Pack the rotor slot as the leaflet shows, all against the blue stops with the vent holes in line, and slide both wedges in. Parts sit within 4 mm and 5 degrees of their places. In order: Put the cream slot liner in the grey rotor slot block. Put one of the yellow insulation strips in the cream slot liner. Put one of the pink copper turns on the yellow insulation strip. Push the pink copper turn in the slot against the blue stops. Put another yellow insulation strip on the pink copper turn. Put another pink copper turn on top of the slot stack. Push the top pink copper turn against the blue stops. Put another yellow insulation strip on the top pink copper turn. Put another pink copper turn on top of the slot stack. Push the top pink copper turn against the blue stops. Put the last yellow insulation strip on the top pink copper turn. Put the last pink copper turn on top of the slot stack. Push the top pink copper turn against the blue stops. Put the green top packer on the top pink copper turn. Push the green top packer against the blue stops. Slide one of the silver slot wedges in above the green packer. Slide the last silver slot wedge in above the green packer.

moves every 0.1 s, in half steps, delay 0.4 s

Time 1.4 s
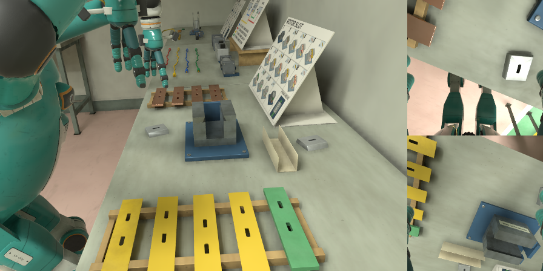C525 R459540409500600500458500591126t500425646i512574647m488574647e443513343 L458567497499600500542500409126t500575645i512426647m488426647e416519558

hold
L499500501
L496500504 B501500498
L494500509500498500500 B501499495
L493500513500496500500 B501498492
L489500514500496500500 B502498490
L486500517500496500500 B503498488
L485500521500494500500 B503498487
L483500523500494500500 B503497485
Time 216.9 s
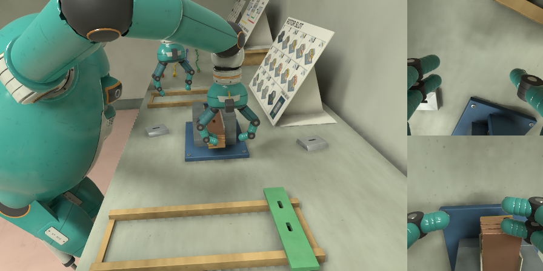C525 R508587420500600500400500496048t500467629i512532631m488532631e463507364 L470578504500600500593500538072t500546645i512456647m488456647e460513578

R504494462
R508492449
R517492441
R521492436
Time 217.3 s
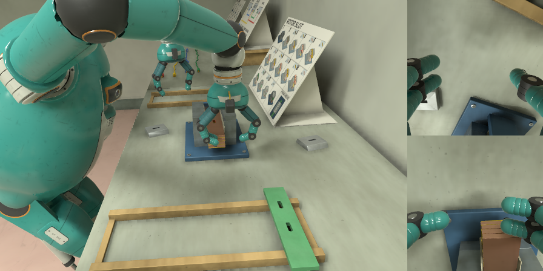C525 R508586417500600500400500496048t500467629i512532631m488532631e462507363 L470578504500600500593500538072t500546645i512456647m488456647e460513578

R524492433
R524492436e483512480
R521492442e486512483
R518494450e491510489
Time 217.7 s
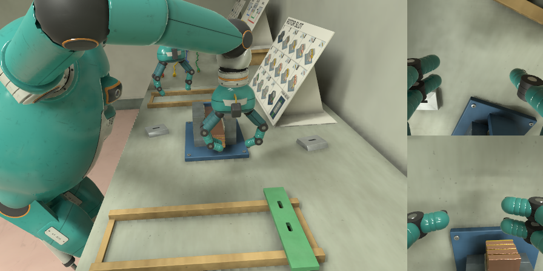C525 R511585406500600500400500496048t500467629i512532631m488532631e457508358 L470578504500600500593500537072t500546645i512456647m488456647e460513578

R515494465
R510498479
R506498491
hold
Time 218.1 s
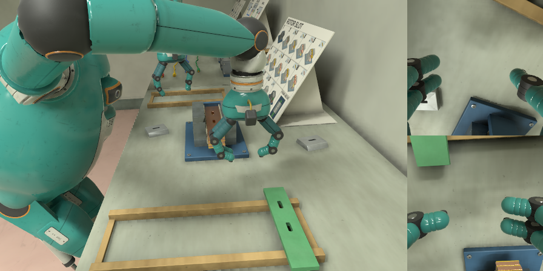C525 R515583393500600500400500496048t500467629i512532631m488532631e454510354 L470578504500600500593500537072t500546645i512456647m488456647e460514578

R500500500
hold
hold
Rt500496506i500505505m500505505
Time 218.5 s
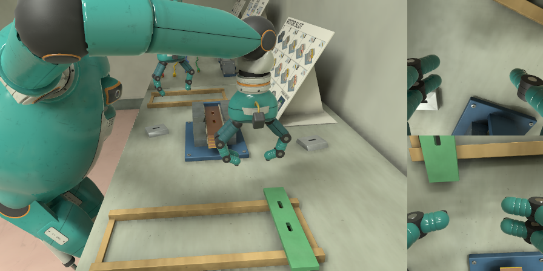C525 R517582389500600500400500496048t500467629i512532631m488532631e453511353 L470578504500600500593500537072t500546645i512456647m488456647e460514578

Rt500483514i500518513m500518513
Rt500468516i500532515m500532515
Rt500468511i500535510m500535510
Rt500478504
Rt500487499i500511500m500511500
hold
Ri500501500
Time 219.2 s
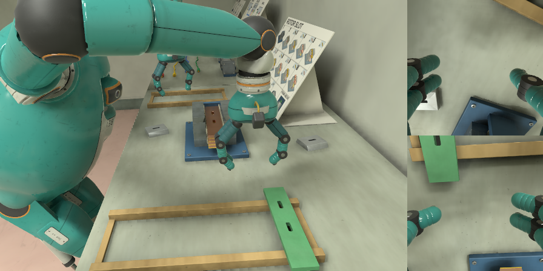C525 R517582389500600500400500496082t500451643i512550643m488550643e453511353 L470578504500600500593500537072t500546645i512456647m488456647e460514578

Rt500504499i500496500m500495500
Rt500512500i500488500m500488500
R500500497t500512500i500488500m500488500
R503502491t500510500i500489500m500489500
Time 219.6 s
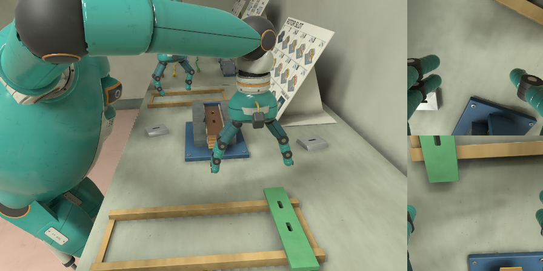C525 R517582389500600500400500496126t500426646i512574647m488574646e453511353 L470578504500600500593500537072t500546645i512456647m488456647e460514578

R504504487t500507500i500489500m500489500
R506504483t500505500i500489500m500489500
R507504482t500505500i500489500m500489500
R504502482t500506500i500489500m500489500
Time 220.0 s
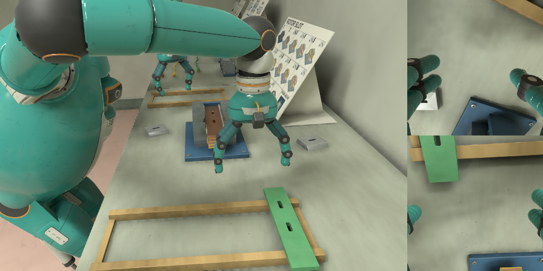C525 R517582388500600500400500496111t500436646i512563647m488563647e453511353 L470578504500600500593500537072t500546645i512456647m488456647e460514578

R504502482t500507500i500489500m500488500
R507502482t500508500i500489500m500488500
R508504480t500509500i500488500m500489500
R510504482t500509500i500495500m500495500
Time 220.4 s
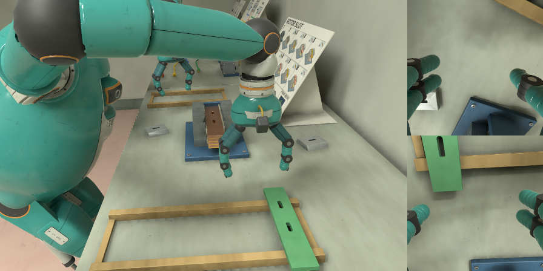C525 R518583385500600500400500496091t500443646i512551647m488551647e453511352 L470578504500600500593500537072t500546645i512456647m488456647e460514578

R507506482t500509500i500495500m500496500
R507506482t500509500
R507504482t500500499
R507502482t500503499i500495499m500495499
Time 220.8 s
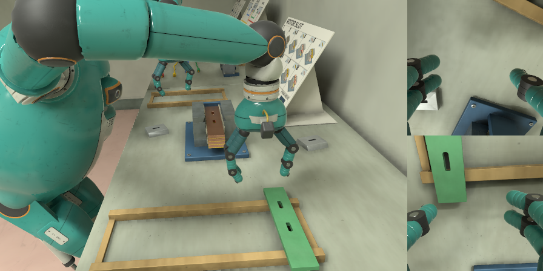C525 R520584381500600500400500496069t500452646i512538647m488537647e452512352 L470578504500600500593500537072t500546645i512456647m488456647e460514578

R506504480t500501500i500499500m500499500
R506504480t500505500i500497500m500498500
R506504480t500503500i500501500m500501500
R507504482i500499500m500499500
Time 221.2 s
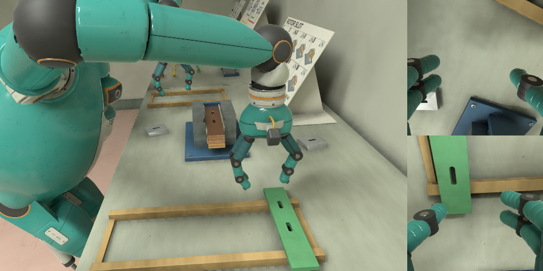C525 R522585376500600500400500496056t500460646i512534647m488534647e453512352 L470578504500600500593500537072t500546645i512456647m488456647e460514578

R507504482t500502500i500502500m500501500
R507504482
R507504482
R507504482
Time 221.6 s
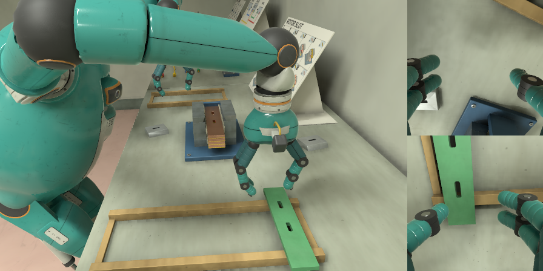C525 R523586373500600500400500496051t500464645i512531647m488532647e453513352 L470578504500600500593500537072t500546645i512456647m488456647e460514578

R507504482
R507502482
R504502482
R504504482
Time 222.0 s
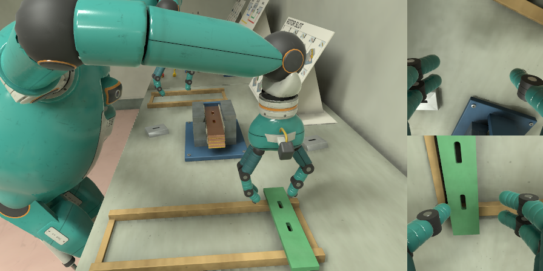C525 R524586369500600500400500496050t500466645i512533647m488532647e453513352 L470578504500600500593500537072t500546645i512456647m488456647e460514578

R507504482
R507502482
R507502482
R507504482
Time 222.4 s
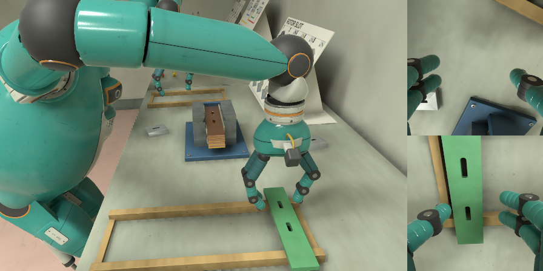C525 R526587365500600500400500496050t500466645i512533647m488533647e454513352 L470578504500600500593500537072t500546645i512456647m488456647e460514578

R507504482
R506502483
R504502484
R503502489
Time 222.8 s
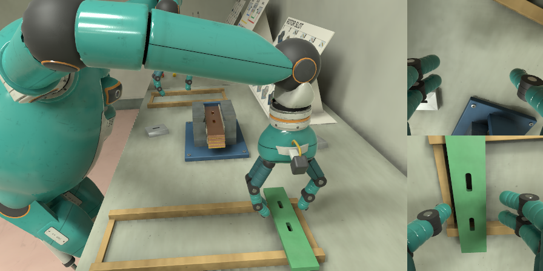C525 R527588360500600500400500496050t500466645i512533647m488533647e454514353 L470578504500600500593500537072t500546645i512456647m488456647e460514578

R501502493
hold
hold
hold
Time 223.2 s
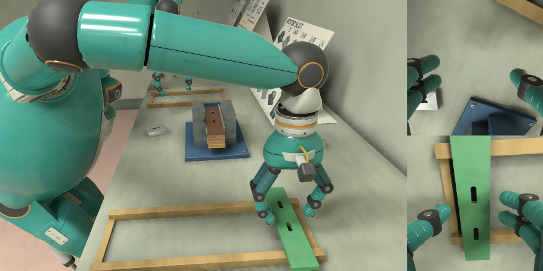C525 R528588357500600500400500496050t500466645i512533647m488533647e455514353 L470578504500600500593500537072t500546645i512456647m488456647e460514578

R500502500
R501504499
R500510500
R501514501
R500518503
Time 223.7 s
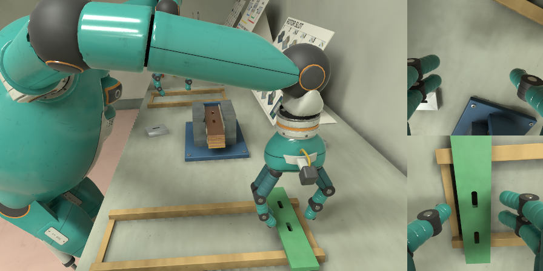C525 R529589356500600500400500496050t500466645i512533647m488533647e456514354 L470578504500600500593500537072t500546645i512456647m488456647e460514578

R499520501
R497518500500502500500
R500516500
R500510500
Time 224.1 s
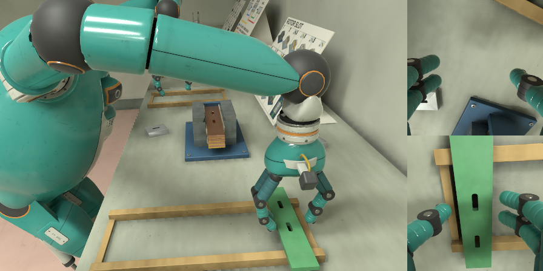C525 R529591356500600500400500496050t500466645i512533647m488533647e456515354 L470578504500600500593500537072t500546645i512456647m488456647e460514578

R500506500
hold
hold
hold
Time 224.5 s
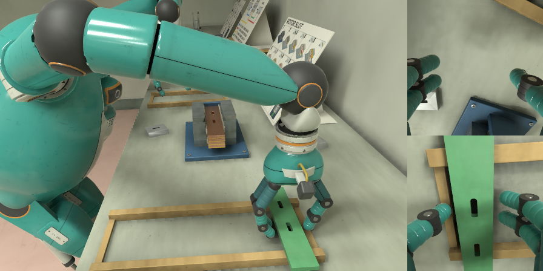C525 R528595356500600500400500497050t500466645i512533647m488533647e457515354 L470578504500600500593500537072t500546645i512456647m488456647e460514578

Rt500508500i500491500m500492500
Rt500502500i500498500m500499500
Rt500508499i500494499m500494499
Rt500505500i500495500m500495500
Rm500495500
Rt500501500i500499500m500499500
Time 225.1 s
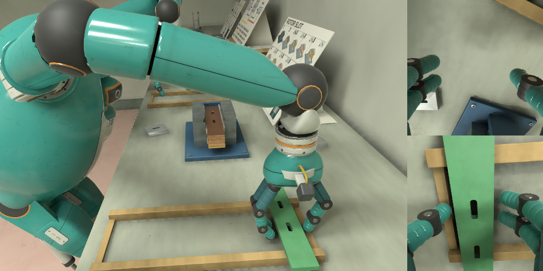C525 R528595356500600500400500497044t500469646i512530647m488530647e457515354 L470578504500600500593500537072t500546645i512456647m488456647e460514578

Rt500508497i500494498m500495498
Rt500516495i500489497m500489497
Rt500520493i500486496m500486496
Rt500518494i500486496
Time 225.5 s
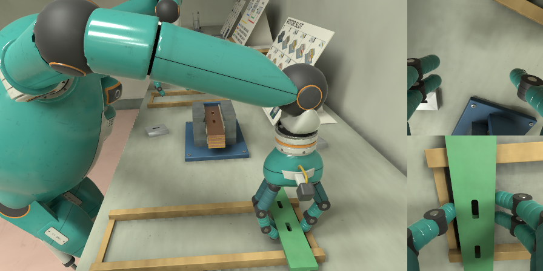C525 R528595356500600500400500497036t500474645i512526646m488526646e457515354 L470578504500600500593500537072t500546645i512456647m488456647e460514578

Rt500519494i500484496m500485496
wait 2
R501498501
hold
R501494501
R500490500
R500488500
R499488499
R500488500
R500488500
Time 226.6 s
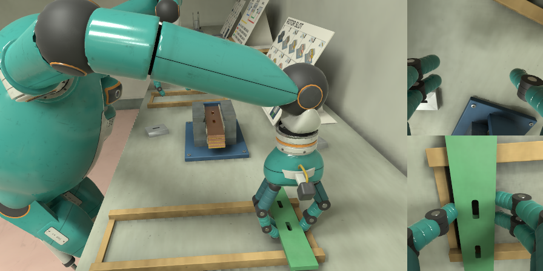C525 R529595356500600500400500497035t500474645i512526647m488526646e457515354 L470578504500600500593500537072t500546645i512456647m488456647e460514578

R500490500
R500492500
R500494500
R501494499
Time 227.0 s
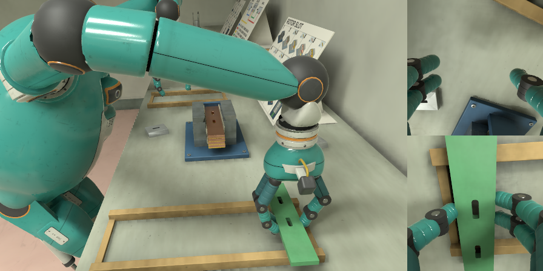C525 R529592356500600500400500497035t500474645i512526647m488526646e456515354 L470578504500600500593500537072t500546645i512456647m488456647e460514578

hold
hold
hold
R499496501
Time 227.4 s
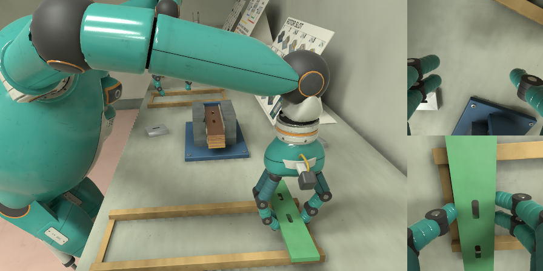C525 R529591356500600500400500497035t500474645i512526647m488526646e456514354 L470578504500600500593500537072t500546645i512456647m488456647e460514578

R499492501
R500484500
R499478501
R493474510
R486474520
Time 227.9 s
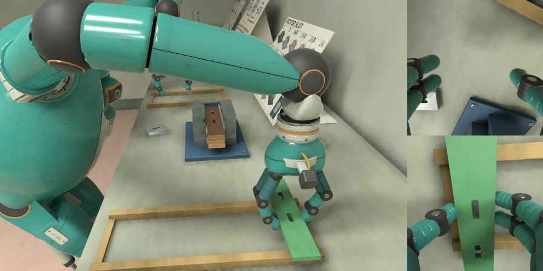C525 R529590356500600500400500497035t500474645i512526647m488526646e456514354 L470578504500600500593500537072t500546645i512456647m488456647e460514578

R479476530
R472480537
R468482541
R466482543
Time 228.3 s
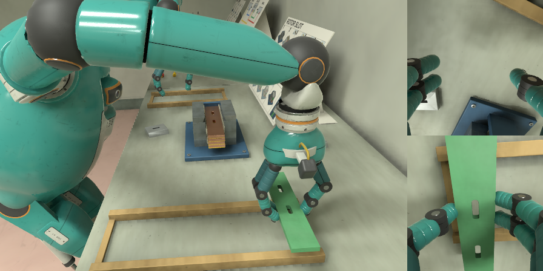C525 R528586357500600500400500497035t500474645i512526647m488526646e455513353 L470578504500600500593500537072t500546645i512456647m488456647e460514578

R468482544
R471482544
R471482544
R471482544
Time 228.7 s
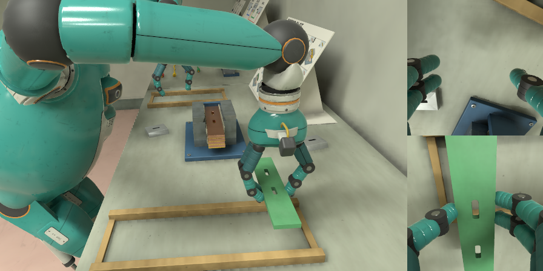C525 R522581364500600500400500497035t500474645i512526647m488526646e450512350 L470578504500600500593500537072t500546645i512456647m488456647e460514578

R471482544
R472484545
R476486547
R478488548
